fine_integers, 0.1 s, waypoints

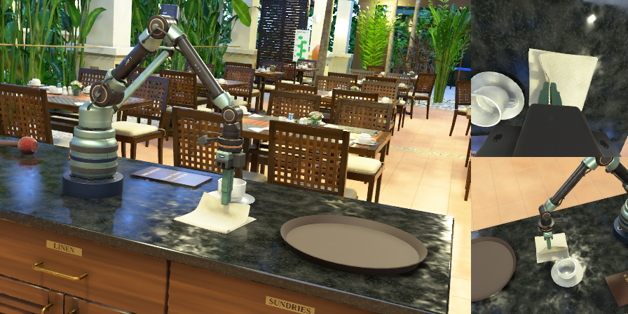R 432 -4 52, 0 0 -100, -13 -99 0, 3. Camera 968 -1354 492, -35 91 -21, 92 37 8
43200,-392,5217,-31346,2058,-72,261

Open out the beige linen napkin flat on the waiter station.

42238,-8028,6241,-31360,2118,137,617
